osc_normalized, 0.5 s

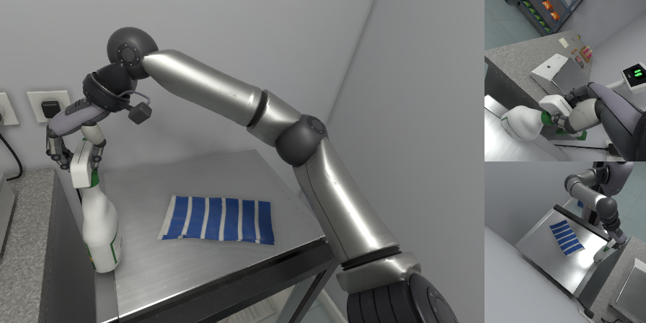R 583 -207 1148, 0 1 -100, 76 65 1, 17, tips 15 24 104, 18 55 105, 4 54 105, -10 53 102. Camera 262 38 1433, 17 -79 -58, -94 -31 15

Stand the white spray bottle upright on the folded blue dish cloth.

[-0.340, -0.355, 0.090, 0.006, -0.003, -0.155, 0.93, 0.000, 0.000, 0.000, 0.000, 0.000, 0.000, 0.000, 0.000, 0.000, 0.000, 0.000, 0.000]
